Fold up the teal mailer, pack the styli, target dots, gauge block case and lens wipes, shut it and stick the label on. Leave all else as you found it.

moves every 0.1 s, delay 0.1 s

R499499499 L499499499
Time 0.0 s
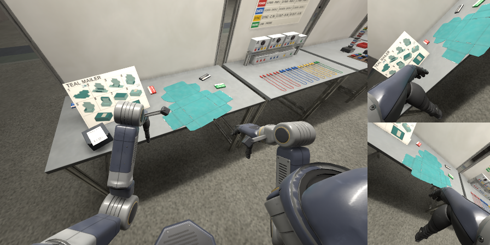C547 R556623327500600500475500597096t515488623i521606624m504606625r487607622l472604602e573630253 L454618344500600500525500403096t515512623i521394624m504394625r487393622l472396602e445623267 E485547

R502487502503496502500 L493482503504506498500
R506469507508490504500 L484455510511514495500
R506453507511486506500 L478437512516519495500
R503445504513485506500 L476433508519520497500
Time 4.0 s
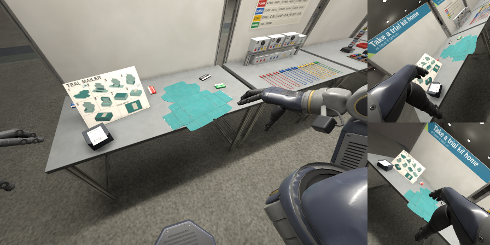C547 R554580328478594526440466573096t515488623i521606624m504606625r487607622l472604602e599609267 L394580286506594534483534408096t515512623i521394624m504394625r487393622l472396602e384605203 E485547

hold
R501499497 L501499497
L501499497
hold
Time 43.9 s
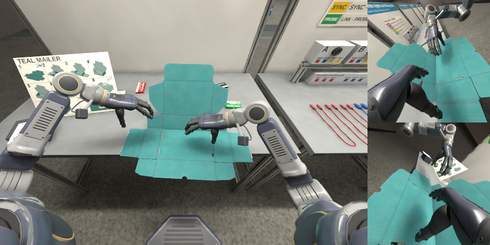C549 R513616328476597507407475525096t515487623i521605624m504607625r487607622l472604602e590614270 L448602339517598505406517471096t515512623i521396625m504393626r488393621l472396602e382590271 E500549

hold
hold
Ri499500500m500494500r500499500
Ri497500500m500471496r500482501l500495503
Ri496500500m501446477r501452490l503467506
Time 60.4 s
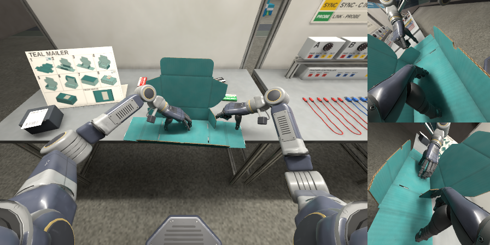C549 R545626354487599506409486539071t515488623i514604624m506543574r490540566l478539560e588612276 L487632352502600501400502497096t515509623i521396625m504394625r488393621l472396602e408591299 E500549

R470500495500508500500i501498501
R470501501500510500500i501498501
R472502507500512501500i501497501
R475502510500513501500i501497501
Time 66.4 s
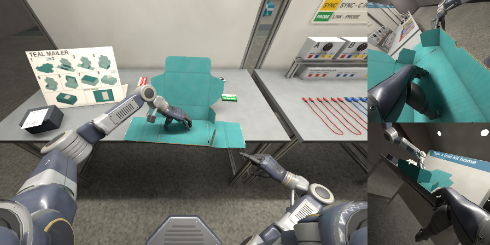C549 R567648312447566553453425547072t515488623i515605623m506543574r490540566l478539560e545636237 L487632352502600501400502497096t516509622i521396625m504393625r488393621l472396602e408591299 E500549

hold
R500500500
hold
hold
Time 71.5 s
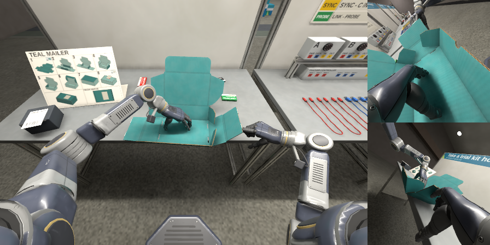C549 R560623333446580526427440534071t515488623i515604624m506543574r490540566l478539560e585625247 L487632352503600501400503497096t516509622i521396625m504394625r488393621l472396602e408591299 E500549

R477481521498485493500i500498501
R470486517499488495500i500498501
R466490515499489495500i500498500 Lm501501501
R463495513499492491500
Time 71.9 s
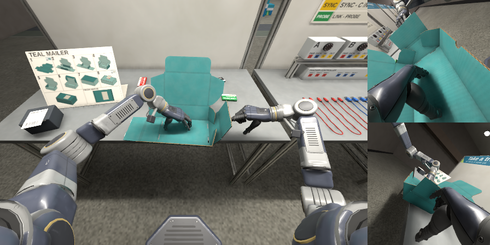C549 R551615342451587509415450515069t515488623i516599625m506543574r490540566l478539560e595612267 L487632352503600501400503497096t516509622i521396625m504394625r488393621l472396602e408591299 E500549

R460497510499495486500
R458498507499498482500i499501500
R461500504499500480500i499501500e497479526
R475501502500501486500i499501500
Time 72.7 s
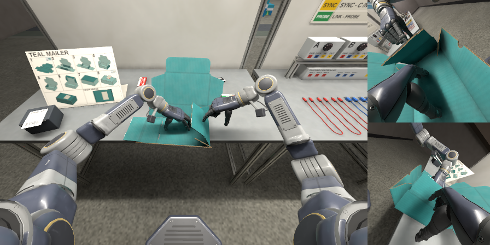C549 R529613347480598502402480508065t515487623i516592627m506543574r490540566l478539560e592601284 L487632352502600501400502497096t515510623i521396625m504394625r488393621l472396602e408591299 E500549

R503502500500500501500 Lm502500501
R524502497500501512500i498506499
R546503494501502523500i498506499
R555504488503506522500
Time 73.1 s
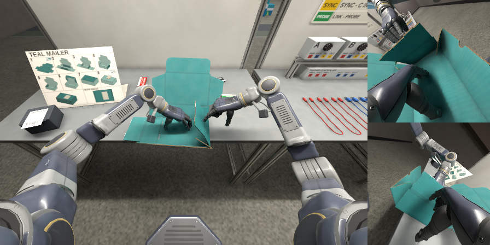C549 R533614347473596502404472508067t515487623i515595626m506543574r490540566l478539560e593603281 L488632352503600501400503497096t516509622i521396625m504393625r488393621l472396602e408591299 E500549

R553507483503510516500i500502499e505522460
R549514480502512510500i501503499e503520460
R544515482501511505500i501506498e501515467
R533492491499505497500i501506499
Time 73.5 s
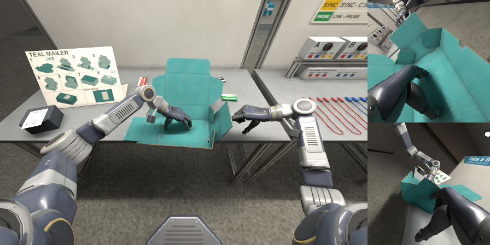C549 R554617341450586512416448518069t515487623i515599625m506543574r490540566l478539560e595614263 L487632352502600501400502497096t516509622i521396625m504393625r488393621l472396602e408591299 E500549

R522466501497499490500
R516454505497495487500
R516453505497495487500 Lm501501501
R516452505497495487500e522450524
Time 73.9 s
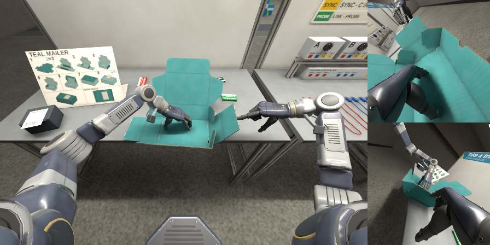C549 R566606339459591511412458520072t515488623i515605624m506543574r490540566l478539560e602606266 L487632352502600501400502497096t516509622i521396625m504393625r488393621l472396602e408591299 E500549

R514456504497496488500e522445518
R509473502498498492500e513463509
R503491500e504486503
hold
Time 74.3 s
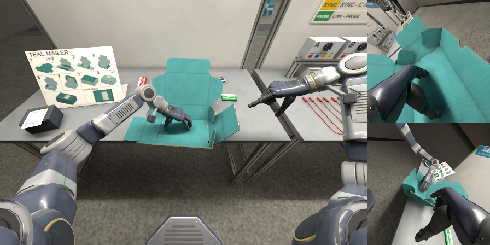C549 R573589341474597505405474517072t515488623i515605624m506543574r490540566l478539560e610586273 L487632352502600501400502497096t516509622i521396625m504393625r488393621l472396602e408591299 E500549

hold
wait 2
Rm500500503
Ri502501500m499501518r500497509l500500502
Ri504501500m498521540r499506534l501499522
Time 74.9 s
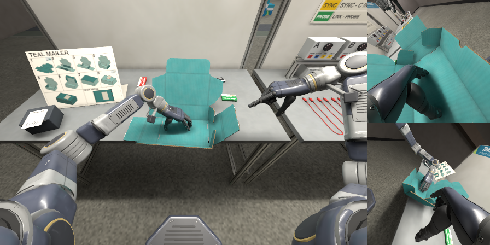C549 R573590341474597505405474517072t515488623i515605624m506543575r490540566l478539560e610586273 L487632352502600501400502497096t516509622i521396625m504394625r488393621l472396602e408591299 E500549

Ri505501500m498554545r496536553l498520545
Rm499553529r498564542l492555541
Ri502500500m500535508l492560519
Rm500518500r500526501l496538499
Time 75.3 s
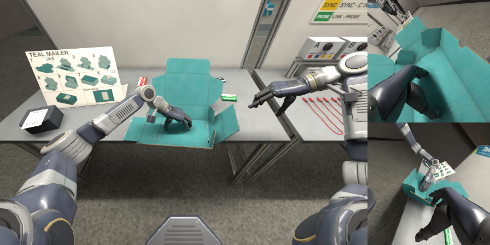C549 R573590341474597505405474517095t515488623i520605624m504589625r488574622l476561606e610586273 L487632352502600501400502497096t516509622i521396625m504394625r488393621l472396602e408591299 E500549

Rr500512498l500515494
Rl500508496
R498500500l500506497
R479499502499500497500
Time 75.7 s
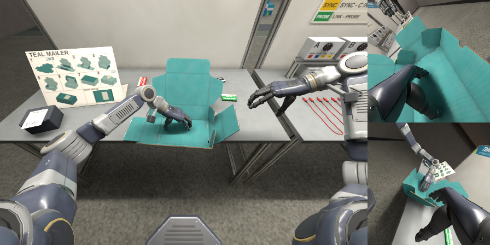C549 R573590341474597505405474517096t515487623i521603625m504606625r487605622l472600605e610586273 L487632352502600501400502497096t516509622i521396625m504394625r488393621l472396602e408591299 E500549

R455498505499500494500
R441496507499499492500e490494521
R439496507499500492500e488489525 L498507497
R440498506499500493500e484489527 L488491495499502503500m501501502
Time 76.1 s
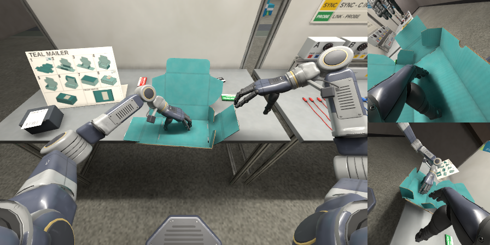C549 R557589343482598503403482517096t515488623i521603625m504606625r487606622l472604602e607584278 L487632352502600501400502497096t516509622i521396625m504394625r488393621l472396602e408591299 E500549

R440500506499500493500e481488528 L475472493499503503500
R441505504499500493500e478488529 L460465497500502501500t500502501m500501500
R442511503500500493500e475493527 L447473501t500503501m499500499
R446520503500500495500e474499523 L441483506500499500500t500503500
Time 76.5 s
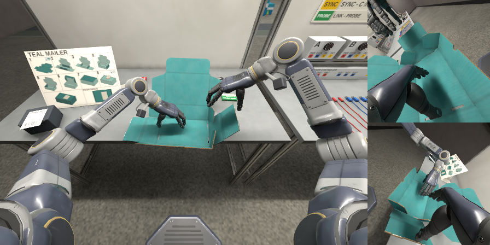C549 R532589345494600501402494517096t515488623i521604625m504607625r487606622l472604602e599579290 L477623350500600501400500499096t515509623i521396625m505395627r488393621l472396602e401587296 E500549

R451528503500500496500 L439488509500496499500
R461538503 L439493510500493498500m500499499e480497483
R470546502 L439496512500489497500e481498482
R480552500 L439497513500487497500e485498484
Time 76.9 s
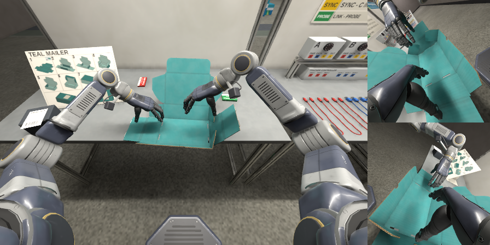C549 R511602347501600500401501517096t515488623i521604625m504607625r487606622l472604602e589581298 L451617354502600501400502494096t515513623i521396625m504394626r488393621l472396602e392584288 E500549

R489555500 L441498513500486497500e489498487
R496549499 L454502520501487497500e496496497
R499539499 L472506529501488498500
R500528500 L495511541500489499500
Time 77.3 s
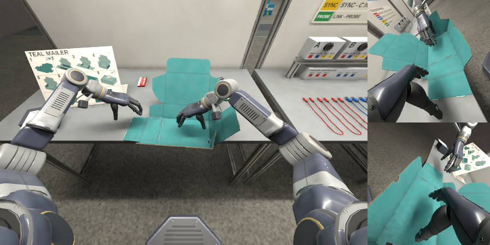C549 R505624348500600500401500517096t515488623i521604625m504607625r487606622l472604602e585592296 L427617362508600502404508474096t515513623i521396625m504393625r488393621l472396602e387584283 E500549

R501520500 L513516548500491500500
R502512499 L516512535501494501500
L508504514
hold
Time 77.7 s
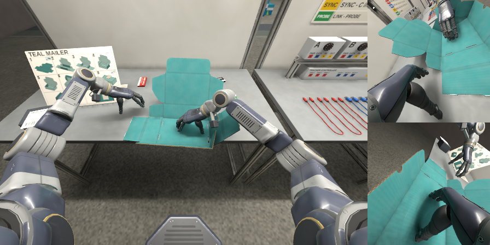C549 R504632348498600501401498517096t515488623i521604625m505607624r487606622l472604602e584597293 L427623379509600503408509461096t515513623i521396625m504393625r488393621l472396602e396581294 E500549

Rt501500500
Rm500499501
hold
Lm500502501
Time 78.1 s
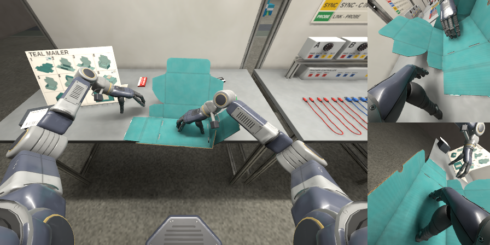C549 R504632348498600502401498517096t514487623i521604625m504607624r487606622l472604602e585598293 L428623380508600504409509461096t515513623i521396625m504393625r488393621l472396602e397581295 E500549

Rt502501500m499499502 L501500499i499498499m500521499r500510502l500502501
Li496498499m500544486r500537496l502524507
Rm499498502 Li495498499m501554462r501561471l506554496
Lm502539457r502551447l507560468
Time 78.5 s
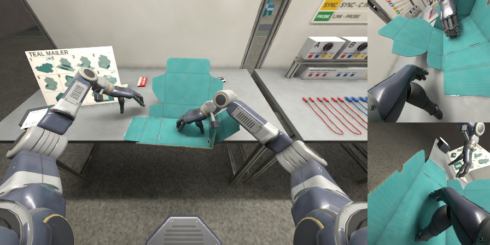C549 R504632348498600502401497517096t515488622i521604625m504607625r487606622l472604602e585598293 L428623380508600504408509461090t515513623i519396625m504419622r488409623l473403606e397581295 E500549

Lm502516470r502524453l504536452
Rt502502500 Lm501503488r501504479
Lm500501494l500500487
Rt502503501 Lm500500496r500500498l500499497
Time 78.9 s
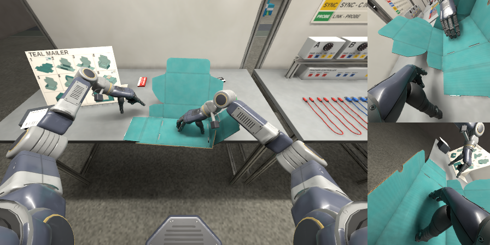C549 R504632348497600502401497516096t515488622i521604625m504607625r487606622l472604602e585598293 L428623380508600504409509461072t515512623i516394624m506456579r490460569l479462563e397581295 E500549

Rt502504501 Lm500500497r500499497
Rm499497502
Lr500500498l500500499
hold
Rt501503501
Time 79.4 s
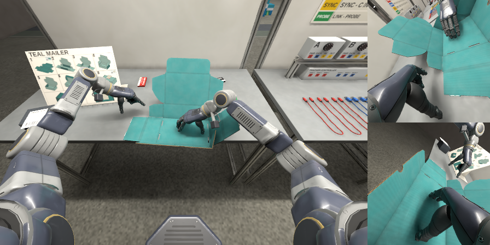C549 R504632348498600502401497516096t516489623i521604625m504607626r487606622l472604602e584598293 L428623380508600504408509461072t515512623i516394624m506456575r490460566l478461560e397581295 E500549

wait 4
Rm498497501
hold
hold
Rt500503501
Rt500503500m499497501
hold
hold
Rt500504501m499496501
hold
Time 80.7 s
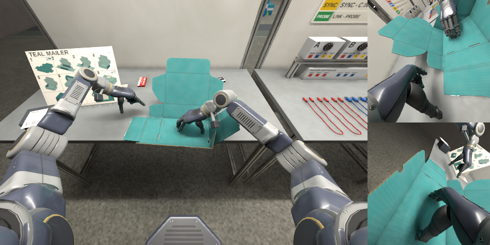C549 R504632348498600502401498516096t515489622i521604625m504607625r487606622l472604602e584598293 L428623380508600504408509461072t515512623i516394624m506456575r490460566l478461560e397581295 E500549

R500505499500500495500 L501502494499493505500
R500503499502499492500 L502504486498484512500e479502479
R500501499504498490500t500500501 L503506481498479515500e477499477
R500499498505498488500t500496500m499497502 L504510481499479514500e482497482
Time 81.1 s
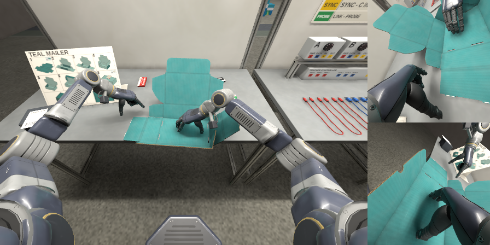C549 R504632348503600505401502515096t515493623i521604625m504606625r487606622l472604602e584596294 L428624376496600502415498447072t515512623i516394624m506456575r490460566l478461560e392582290 E500549

R500499499505498488500t500496500 L504514483499482512500
R501500500m500497502 L502514486500490507500
R502502500500500496500t500499500e498492505 L501512488
Rm500498501 L500508488
